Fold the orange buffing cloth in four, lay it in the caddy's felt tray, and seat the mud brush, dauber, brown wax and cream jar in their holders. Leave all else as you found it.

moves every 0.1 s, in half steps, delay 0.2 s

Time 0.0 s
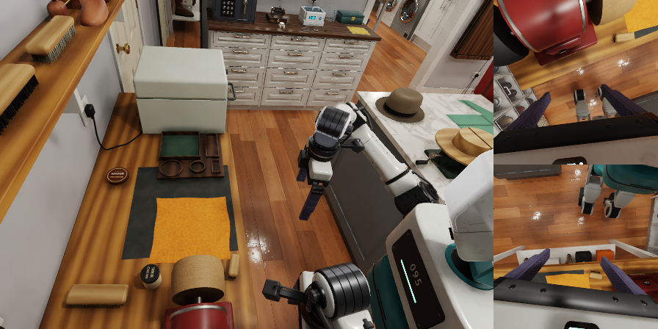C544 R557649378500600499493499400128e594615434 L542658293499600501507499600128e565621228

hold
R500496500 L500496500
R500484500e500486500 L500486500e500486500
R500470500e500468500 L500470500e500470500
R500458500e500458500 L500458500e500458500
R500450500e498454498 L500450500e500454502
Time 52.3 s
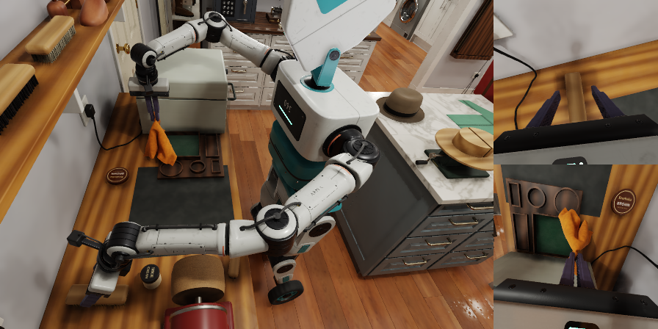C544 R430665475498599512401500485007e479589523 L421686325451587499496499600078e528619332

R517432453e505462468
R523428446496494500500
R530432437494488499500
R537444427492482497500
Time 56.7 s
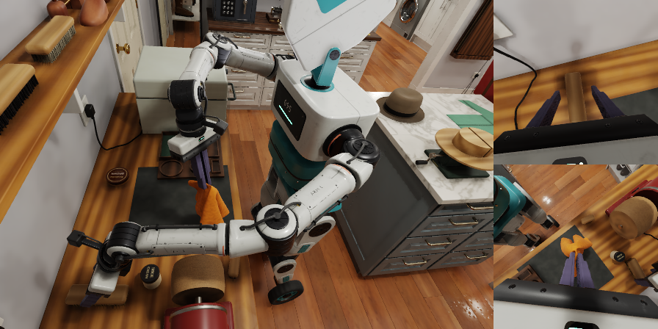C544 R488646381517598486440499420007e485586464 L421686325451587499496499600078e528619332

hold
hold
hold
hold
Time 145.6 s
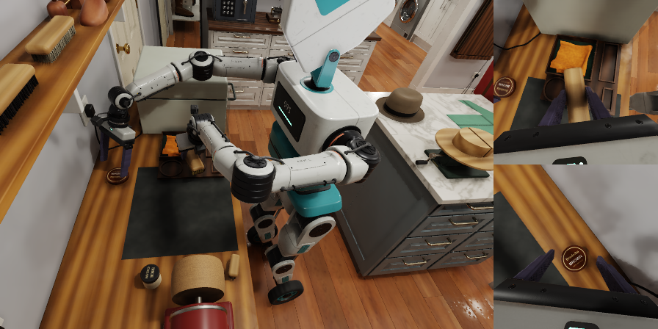C544 R399689429479594473420499560106e471613493 L468681451479587544590499544049e515604353

L541500611500526500500e479510586
L537500598500522500500e486508577
L534504582502518500500
L526516559502514502500
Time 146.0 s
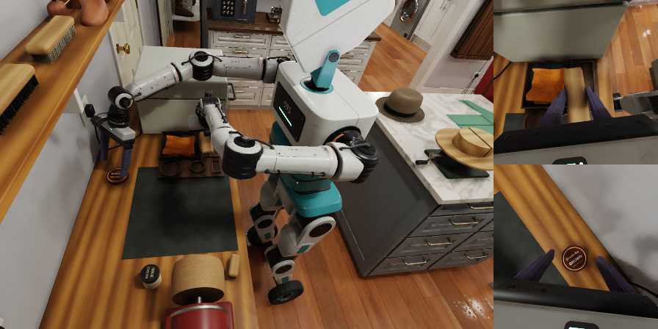C544 R399689429479594473420499560106e471613493 L479681478490588547597499522049e509607376

L516526540502510502500
L508530519
L504528504
L500520498500500500500
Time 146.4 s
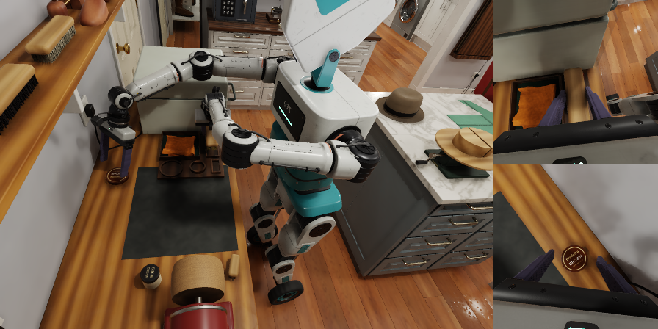C544 R399689429479594473420499560106e471613493 L483685487493587549599499515049e508610383

L500512498
L500506500
hold
hold
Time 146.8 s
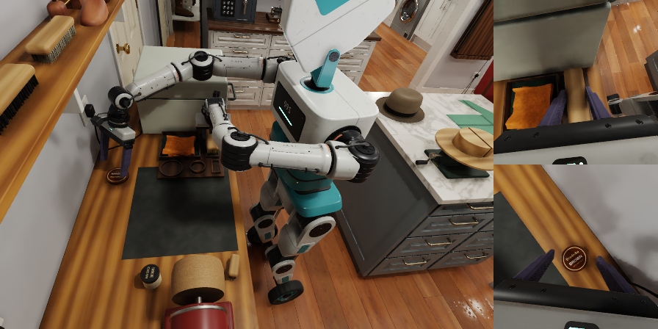C544 R399689429479594473420499560106e471613493 L483689487493587549599499515049e508613384

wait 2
L502504500
L502508500
L502514502
L500518502500498500500
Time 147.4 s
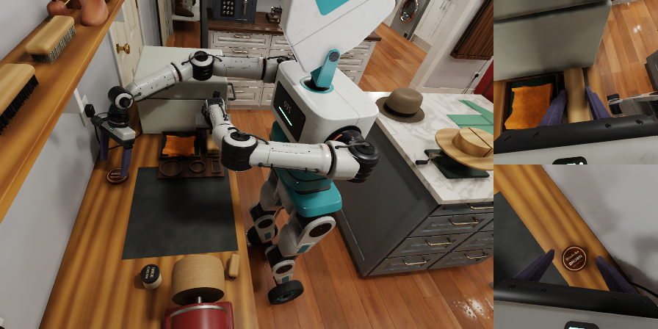C544 R399689429479594473420499560106e471613493 L484690487493587549599499515049e508614384

L500520500
L500520500
L500512500
hold
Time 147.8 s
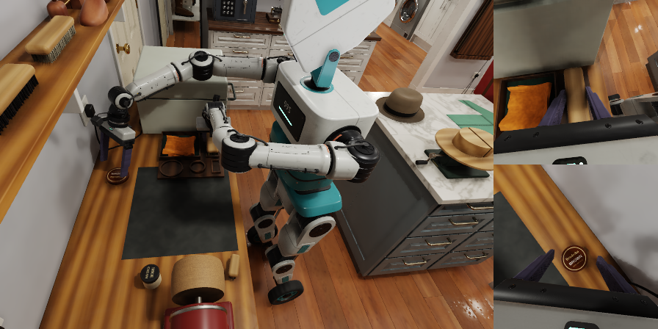C544 R399689429479594473420499560106e471613493 L483694488493587549599499516049e508616384

hold
L500506498500500500515
hold
hold
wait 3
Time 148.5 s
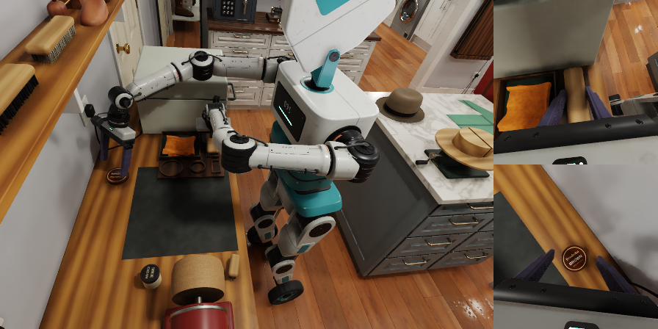C544 R399689429479594473420499560106e471613493 L483695487493587549599499516061e508616384

L502484500
Re500502500 L502454500498502500500e500468500
L503430488496502500500e501450490
L508418465494502499500e503446470
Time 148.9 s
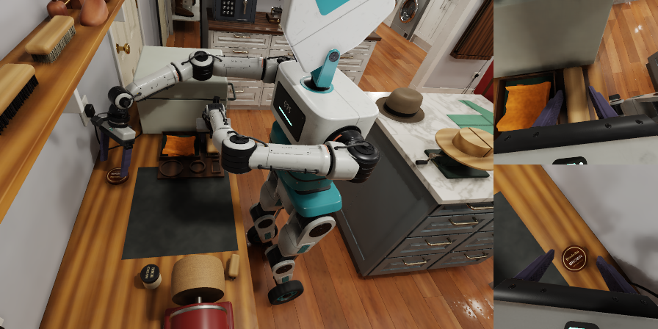C544 R399689429479594473420499560106e471613493 L484694487493587549599499516064e508616384

L513434431492504497503e508452442
Re502494498 L518464399490506497500
L522488382488506499500
L524496376488506499500
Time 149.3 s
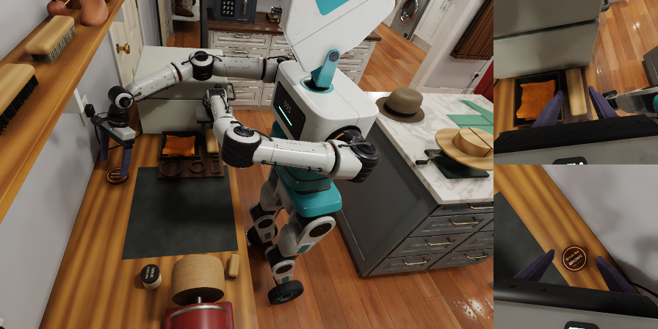C544 R399689429479594473420499560106e471613493 L485678480494589546599499514064e509605377

L528502376486506497495
L526504378486506497500
L526504378486508497500e540490420
L526502376486508497505e548484420
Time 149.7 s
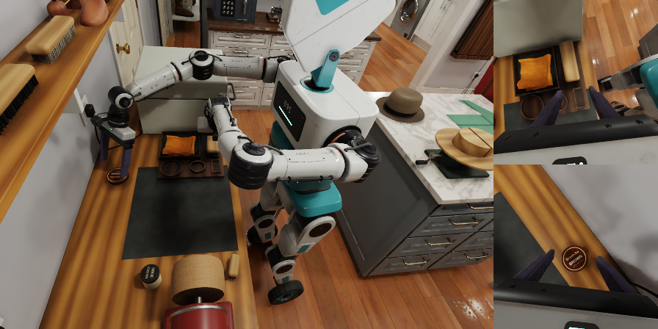C544 R399689429479594473420499560106e471612493 L491676450497593537600500509067e516600352

L524500376484506498500e554484421
L526500376484506498500e557490427
L528502378484508498500e561492432
L528502378484508498500e567496432
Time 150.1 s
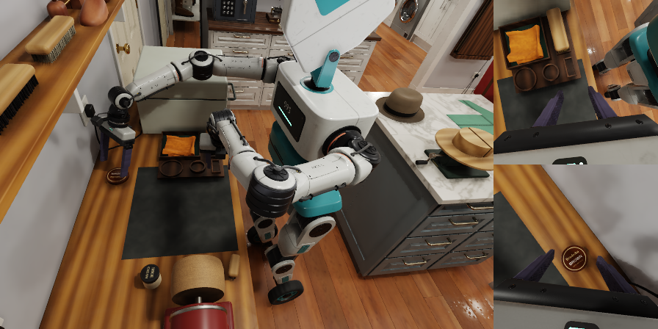C544 R399689429479594473420499560106e471613493 L497676424499596528600500504062e528598335

L526502378486506499500e570498439
L526502378486506499503e574498445
L526502376484506498500
L526504376486506499494
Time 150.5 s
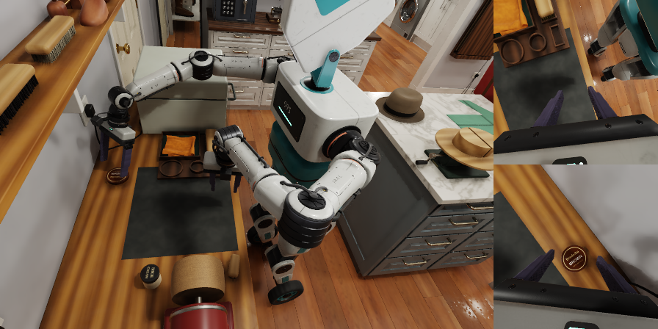C544 R399689429479594473420499560106e471612493 L503676398500598519600500499065e544597321

L526504378486506499500
L526506380486506499500
L525508388488506501500e581514472
L524512398490504501500e574514479
